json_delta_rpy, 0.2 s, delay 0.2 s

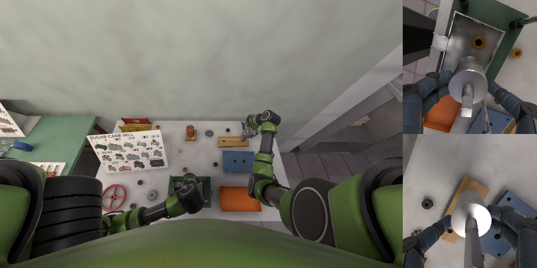R 575 -311 160, 0 0 -100, -81 -59 0, 48, tips 0 -32 144, 12 33 146, -12 33 147. L 212 44 206, -1 -4 -100, 97 25 -2, 48, tips 0 32 145, 12 -33 146, -12 -34 146. Base. Head 0 60. Camera 101 -1 954, 50 0 -87, 0 -100 0

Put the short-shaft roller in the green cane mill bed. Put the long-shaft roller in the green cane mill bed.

{"right": {"grip": 0.26}, "left": {"position": {"x": -0.7, "y": -0.2, "z": -7.6}, "grip": 0.27}}
